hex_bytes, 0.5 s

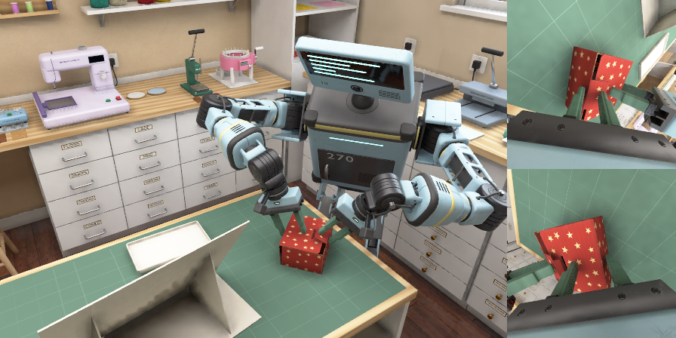R 104 727 884, 37 92 -11, -87 38 30, 52. L 196 716 850, -58 79 20, -75 -62 25, 26. Base. Camera 798, 0 51 86, 100 1 0

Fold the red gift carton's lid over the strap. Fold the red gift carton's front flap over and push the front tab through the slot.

7F97EA80A8008008008607FE7F2807800800800C37800800800
